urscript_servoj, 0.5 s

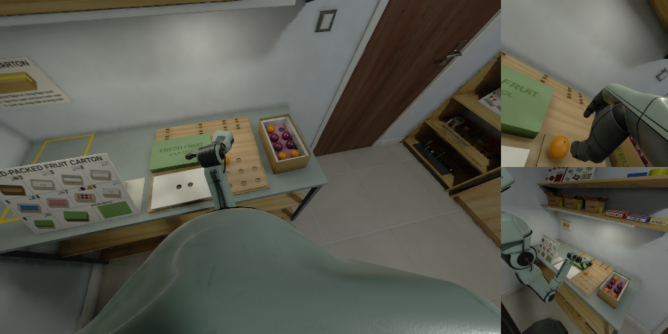R joints -8 8 126 -20 -85 18, 618 11 135, 25 -8 -96, 92 -30 27, 36, tips 20 18 148, 20 94 150, 7 52 89, -13 49 79. Torso joints 574. Base. Head -12 57. Camera 98 -13 761, 53 -11 -84, -20 -98 0
servoj([-0.1310, 0.1397, 2.2071, -0.3513, -1.4866, 0.3140])
rq_move(175)
set_thumb([0.020, 0.018, 0.148])
set_index([0.020, 0.094, 0.150])
set_middle([0.007, 0.052, 0.089])
set_ring([-0.013, 0.049, 0.079])
set_torso([0.574])
set_base([0.000, 0.000, 0.0000])
set_head([-0.2027, 0.9995])

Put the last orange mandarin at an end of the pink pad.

servoj([-0.1576, 0.0519, 2.1107, -0.3949, -1.3309, 0.4181])
rq_move(176)
set_thumb([0.020, 0.019, 0.148])
set_base([0.000, 0.000, 0.0005])
set_head([-0.2047, 0.9992])
